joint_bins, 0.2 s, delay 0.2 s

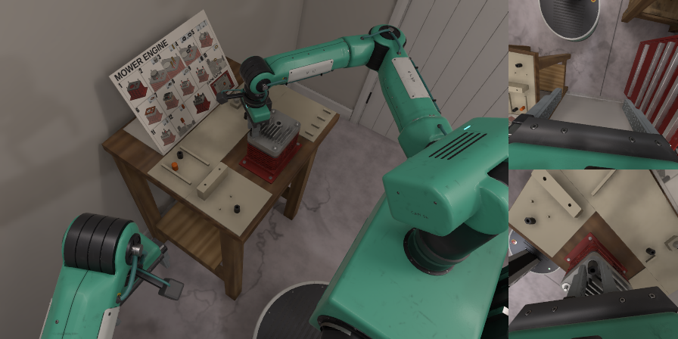R joints 92 51 -90 110 -88 91 3, 549 -241 158, 0 0 -100, 83 -56 0, 24. L joints 109 65 -79 124 -66 108 -116, 420 298 329, 0 0 -100, 0 100 0, 110. Torso joints 646. Base. Camera 181 337 971, 29 -47 -83, -82 -58 4

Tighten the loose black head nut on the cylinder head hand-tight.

127 128 129 128 128 129 39 56 128 128 128 128 128 128 128 255 128 128 128 128
